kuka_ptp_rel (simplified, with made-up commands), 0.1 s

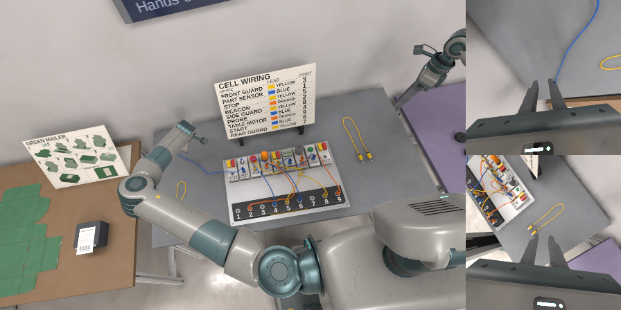R joints 81 58 -68 97 -79 94 -5, 602 -339 278, 0 30 -95, 71 -68 -21, 26. L joints 98 59 -122 87 -114 55 -64, 707 558 118, 37 27 -89, -91 30 -29, 27. Torso joints 775. Base. Camera 29 250 1163, 47 7 -88, -13 -98 -15

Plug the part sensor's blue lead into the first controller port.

L: PTP_REL {A1 -0.45, A2 -0.28, A3 -0.67, A4 -0.12, A5 -1.73, A6 -0.90, A7 -5.48}
